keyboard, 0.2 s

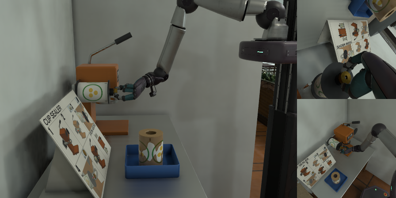R -141 243 1199, -100 0 -5, 4 47 -88, 22, tips 9 27 123, 25 62 125, 10 66 124, -10 40 62, -21 39 56. Base. Camera 476, 0 22 97, 100 0 0

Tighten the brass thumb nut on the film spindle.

> w1 k20 l1 x15 thumb 0 -12 10 index 1 7 5 middle 0 6 5 ring 0 0 -1 little 0 1 -1
